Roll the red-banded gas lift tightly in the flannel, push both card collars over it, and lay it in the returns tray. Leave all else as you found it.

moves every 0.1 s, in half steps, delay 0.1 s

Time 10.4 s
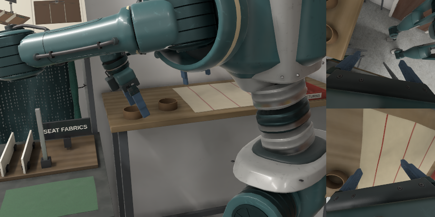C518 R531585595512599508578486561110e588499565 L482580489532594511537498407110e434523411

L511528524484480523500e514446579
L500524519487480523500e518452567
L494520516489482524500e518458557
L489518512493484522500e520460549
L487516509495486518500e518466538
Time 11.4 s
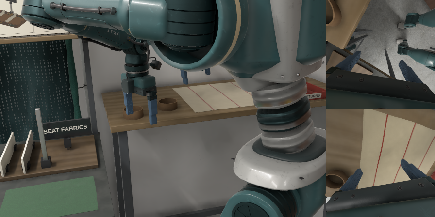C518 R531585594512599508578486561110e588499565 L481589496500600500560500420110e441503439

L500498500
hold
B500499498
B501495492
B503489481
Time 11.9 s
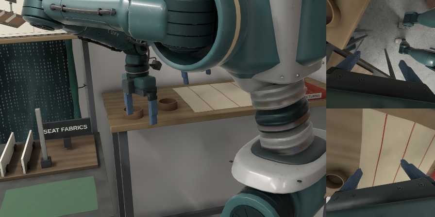C518 R532584595512599508578486560110e589499565 L481589497500600500560500420110e441504439

B505482468
B506476458
B507471450
B508468444
B508467441
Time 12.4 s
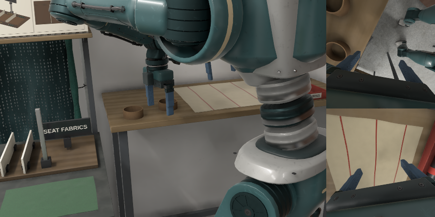C518 R562584608513599507587486548110e610499569 L497589519500600500547500412110e448504464

B508467441
B508467442
B507471449
B506475456
B505481465
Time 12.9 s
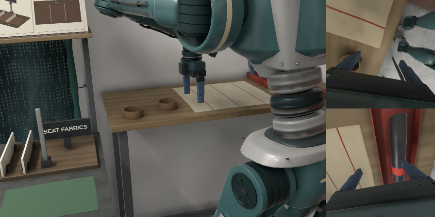C518 R608585618513599504595486528110e647499570 L526589545500600500528500404110e466504503

B503487476
B501494489
hold
hold
hold
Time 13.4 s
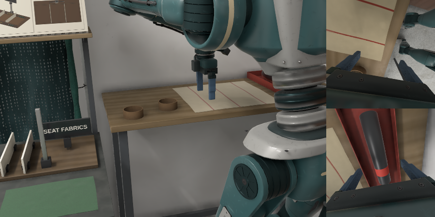C518 R621584619514599503596486523110e661499568 L534589551500600500522500402110e475504515

hold
hold
hold
R500500500500500500468
hold
hold
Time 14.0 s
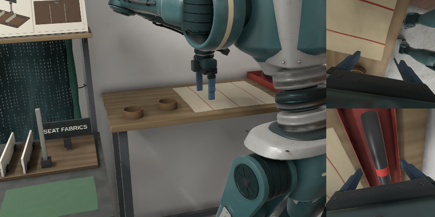C518 R621585619514599503596486523104e660499568 L534589551500600500522500402110e475504515

hold
hold
hold
hold
R502518499e501514502
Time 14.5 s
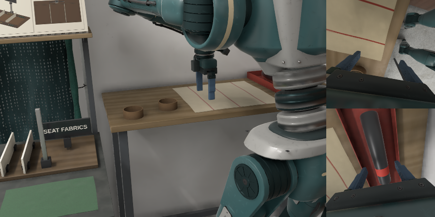C518 R621585619514599503596486523078e660499568 L534589551500600500522500402110e475504515

R503542498e507536500
R507554496500502500500e509544499
R508552497e504536499
R504542499
R503534501
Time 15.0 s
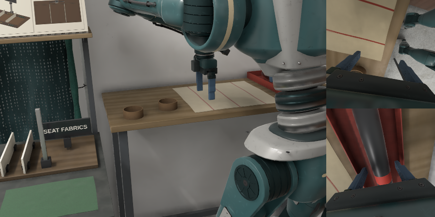C518 R622596619514599503597486522078e661507569 L534589551500600500522500402110e475504515

R503520501
hold
R501502502
R500502500500502500460
R500502500500502500460
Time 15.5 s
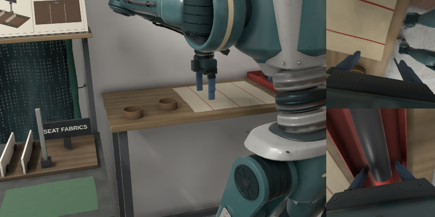C518 R623599619514599503597486522077e660509569 L534589551500600500522500402110e475504515

R501502502500500500460
R501500502500500500460
R500498500500500500460
R497498499500500500490
R497498499500500500490
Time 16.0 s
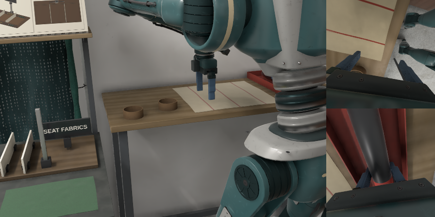C518 R623600619514599503597486521050e660509569 L534589551500600500522500402110e475504515

R497498499500500500490
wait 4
R485452495
R469410489
R441398484501494502500
R419412475501486502500
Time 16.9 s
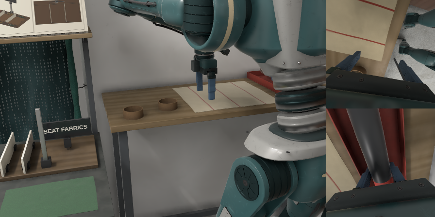C518 R620591618514599502597486521050e661506569 L534589551500600500522500402110e475504515

R404438470498468501500
R397460467495448503500e452478517
R397480463495440503500e447486518
R400488465496440505500e444494517
R403500466494440506500e442504517
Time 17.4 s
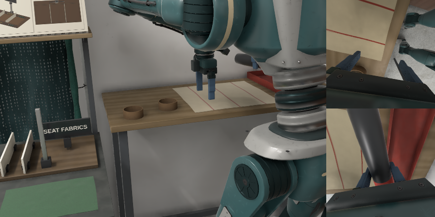C518 R595578609511599504583489555050e651500572 L534589551500600500522500402110e475504515

R407504468494440506500e441508515
R411512467495440503500e437512513
R418518470496440505500e440518511
R426524472496442505500e445520507
R431528476496442505500e446520505
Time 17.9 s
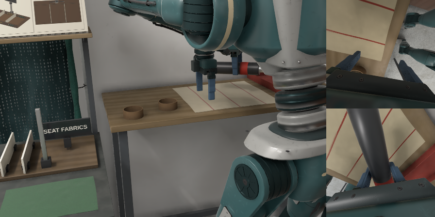C518 R570582600505600503539495592050e635503576 L534589551500600500522500402110e475504515

R441532476495440503500
R452536481495442503500
R465538487496454505500
R476538489498468504500
R486534493499484503500
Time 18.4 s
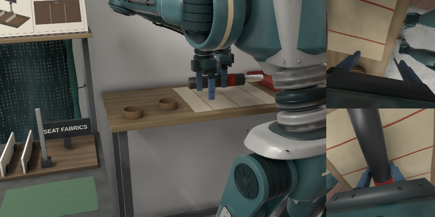C518 R555593595501600500486500599050e622511576 L534589551500600500522500402110e475504515

R492530496500494500500
R497514499
R500504500500500500518
R502500499
hold
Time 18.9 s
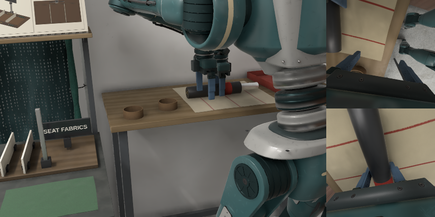C518 R553600594500600500478500598054e619515576 L534589551500600500522500402110e475503515

hold
R504494499
R513458494
R523422487 L500500500500500500460
R545418473 L499504503500500500460
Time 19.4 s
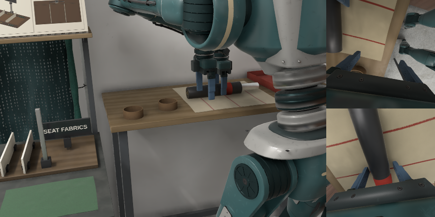C518 R554596593500600500478500598068e621513576 L534589551500600500522500402110e475504515

R565436460500500500460 L502510506500500500460
R577462454499500498460e583462491 L502512506500500500460
R584482452497500499464 L500512507500500500460
R581498452 L498512508500500500460
R579512453 L500510507500500500460
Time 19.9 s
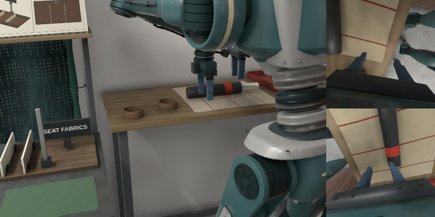C518 R571581583499600501478499598044e642502575 L534592552500600500522500402073e475505516

R574522456 L501510504500500500461
R567528461 L499510506
R558534464 L499510506
R550538470 L501508504
R538544478e524516489 L501506504
